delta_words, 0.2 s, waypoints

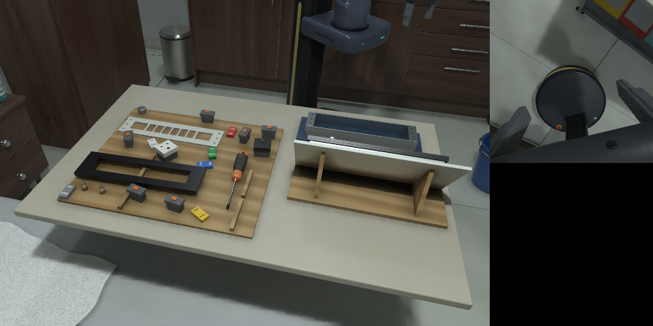R 568 470 1297, 0 100 0, -81 0 -59, 110. Base. Camera 715, 0 64 76, 100 0 0

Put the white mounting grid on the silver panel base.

R right 0 tipaway 0 B506459466
